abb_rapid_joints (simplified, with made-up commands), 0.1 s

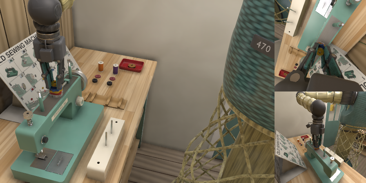R joints 81 81 80 124 78 76 161, 541 -428 247, 0 0 -100, 90 -44 0, 21. Torso joints 844. Base. Camera 634 264 694, -41 -70 -58, -89 45 9
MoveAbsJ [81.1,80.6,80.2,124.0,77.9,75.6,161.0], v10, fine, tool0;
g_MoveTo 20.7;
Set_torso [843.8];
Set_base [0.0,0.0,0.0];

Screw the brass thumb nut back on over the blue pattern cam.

MoveAbsJ [81.3,80.6,80.3,124.1,78.5,76.1,160.8], v10, fine, tool0;
g_MoveTo 12.4;
